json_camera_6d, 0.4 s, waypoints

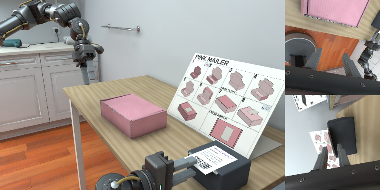R 117 177 547, 86 -14 49, -3 95 32, 25. L -207 -60 866, 23 96 -16, 52 -26 -81, 54. Base. Camera 425, 0 -94 -34
{"right": {"position": [0.117, 0.177, 0.547], "rotation": [0.512, 0.291, -0.808, -0.035, 0.947, 0.319], "gripper": 0.025}, "left": {"position": [-0.207, -0.060, 0.866], "rotation": [0.824, -0.101, 0.558, 0.520, -0.260, -0.814], "gripper": 0.054}, "base": [0.000, 0.000, 0.000]}

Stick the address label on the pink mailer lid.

{"right": {"position": [0.130, 0.174, 0.554], "rotation": [0.511, 0.291, -0.808, -0.035, 0.947, 0.319], "gripper": 0.028}, "left": {"position": [-0.207, -0.060, 0.866], "rotation": [0.818, -0.099, 0.566, 0.528, -0.262, -0.808], "gripper": 0.054}, "base": [0.000, 0.000, 0.001]}
